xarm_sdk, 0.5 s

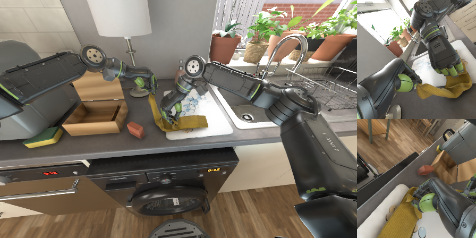R 476 -28 45, 1 -10 -99, -15 98 -10, 0, tips 16 40 124, 21 55 126, 4 52 126, -12 47 122, -28 49 109. L 573 51 130, 13 -31 -94, -37 86 -34, 0, tips 10 -49 122, 21 -44 123, 4 -53 128, -13 -47 121, -28 -49 110. Base. Head -6 42. Camera 107 -9 386, 74 -8 -67, -11 -99 0
right.set_servo_cartesian([476.4, -28.0, 45.2, -174.0, -0.1, -171.5])
right.set_gripper_position(0)
right.move_thumb(15.9, 40.1, 124.4)
right.move_index(21.4, 55.2, 125.6)
right.move_middle(4.5, 52.2, 125.9)
right.move_ring(-12.4, 47.3, 121.8)
right.move_little(-27.5, 48.9, 109.0)
left.set_servo_cartesian([573.4, 50.9, 129.8, -160.2, -0.1, -156.8])
left.set_gripper_position(0)
left.move_thumb(10.4, -49.3, 121.5)
left.move_index(20.8, -43.6, 123.3)
left.move_middle(3.9, -52.9, 128.2)
left.move_ring(-12.8, -47.4, 121.2)
left.move_little(-27.7, -48.5, 109.6)
base.move(0.0, 0.0, 0.0)
head.move(-6.1, 41.9)

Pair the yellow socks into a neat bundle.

right.set_servo_cartesian([474.9, -17.7, 36.1, -172.0, 0.0, -171.6])
right.move_thumb(19.6, 70.7, 109.1)
right.move_index(20.3, 38.5, 118.5)
right.move_middle(5.2, 41.1, 120.2)
right.move_ring(-12.4, 48.0, 121.6)
right.move_little(-27.9, 49.0, 109.0)
left.set_servo_cartesian([573.2, 51.2, 130.6, -160.2, -0.1, -156.7])
left.move_thumb(18.3, -72.3, 109.1)
left.move_index(18.8, -30.5, 116.7)
left.move_middle(4.9, -38.0, 120.5)
left.move_ring(-12.8, -47.8, 121.1)
left.move_little(-27.6, -48.5, 109.6)
